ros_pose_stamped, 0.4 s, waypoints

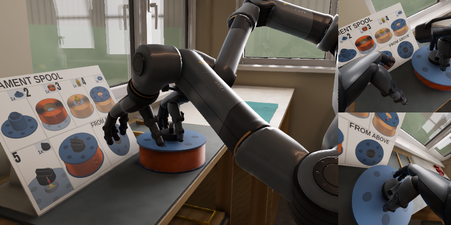R 546 61 95, 0 0 -100, 77 -63 0, 83, tips 17 -3 124, 28 96 125, 6 97 125, -13 40 66. L 556 241 132, -5 -30 -95, -99 17 0, 96, tips 17 13 122, 29 -106 123, 6 -107 125, -18 -107 121. Camera 212 872 361, 38 -90 -23, -92 -39 -1
right_pose: {position: {x: 0.5465, y: 0.0610, z: 0.0946}, orientation: {x: 0.904, y: 0.428, z: -0.002, w: 0.001}}
right_gripper: {position: 0.0834}
right_thumb: {thumb_x: 0.0170, thumb_y: -0.0033, thumb_z: 0.1239}
right_index: {index_x: 0.0281, index_y: 0.0965, index_z: 0.1246}
right_middle: {middle_x: 0.0056, middle_y: 0.0968, middle_z: 0.1249}
right_ring: {ring_x: -0.0131, ring_y: 0.0401, ring_z: 0.0664}
left_pose: {position: {x: 0.5556, y: 0.2411, z: 0.1319}, orientation: {x: 0.636, y: -0.756, z: 0.100, w: 0.120}}
left_gripper: {position: 0.0960}
left_thumb: {thumb_x: 0.0165, thumb_y: 0.0127, thumb_z: 0.1216}
left_index: {index_x: 0.0291, index_y: -0.1063, index_z: 0.1234}
left_middle: {middle_x: 0.0056, middle_y: -0.1070, middle_z: 0.1247}
left_ring: {ring_x: -0.0180, ring_y: -0.1070, ring_z: 0.1214}

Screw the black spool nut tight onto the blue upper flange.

right_pose: {position: {x: 0.5472, y: 0.0612, z: 0.0933}, orientation: {x: 0.790, y: 0.613, z: 0.001, w: 0.002}}
right_gripper: {position: 0.0840}
right_thumb: {thumb_x: 0.0172, thumb_y: -0.0033, thumb_z: 0.1239}
right_index: {index_x: 0.0280, index_y: 0.0969, index_z: 0.1245}
right_middle: {middle_x: 0.0056, middle_y: 0.0970, middle_z: 0.1249}
right_ring: {ring_x: -0.0133, ring_y: 0.0402, ring_z: 0.0657}
left_pose: {position: {x: 0.5556, y: 0.2409, z: 0.1319}, orientation: {x: 0.636, y: -0.756, z: 0.100, w: 0.119}}
left_thumb: {thumb_x: 0.0166, thumb_y: 0.0125, thumb_z: 0.1216}
left_index: {index_x: 0.0288, index_y: -0.1058, index_z: 0.1233}
left_middle: {middle_x: 0.0056, middle_y: -0.1065, middle_z: 0.1242}
left_ring: {ring_x: -0.0180, ring_y: -0.1062, ring_z: 0.1212}
